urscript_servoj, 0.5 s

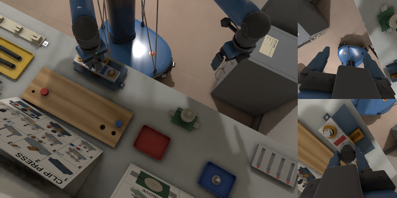R joints 8 -12 114 0 -102 160, 355 -257 118, 0 0 -100, -20 98 0, 43. L joints -4 21 90 0 -111 4, 553 187 203, 0 0 -100, 0 -100 0, 94. Torso joints 830. Base. Camera 812 -277 1011, -26 17 -95, 36 93 7
servoj([0.1468, -0.2151, 1.9938, -0.0016, -1.7766, 2.7902]) # right
rq_move(139) # right
servoj([-0.0615, 0.3654, 1.5685, -0.0001, -1.9340, 0.0614]) # left
rq_move(0) # left
set_torso([0.830])
set_base([0.000, 0.000, 0.0000])

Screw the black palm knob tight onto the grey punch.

servoj([0.1465, -0.2144, 1.9950, -0.0016, -1.7783, 2.6825]) # right
rq_move(98) # right
set_base([0.000, 0.000, 0.0002])
